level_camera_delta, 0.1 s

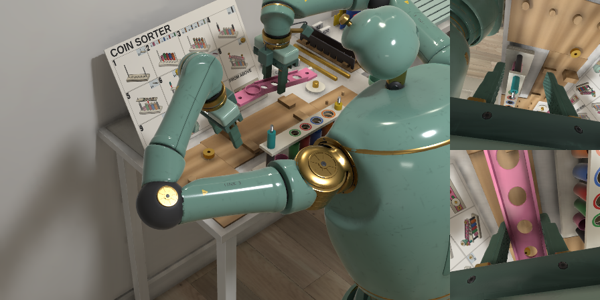R 117 1078 1535, 0 100 0, 64 1 -76, 41. L 0 1030 1275, 26 94 22, -65 0 76, 55. Base. Camera 1241, 0 64 76, 100 0 0

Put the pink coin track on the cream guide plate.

R517491476499500499490 L500500500 B500500500
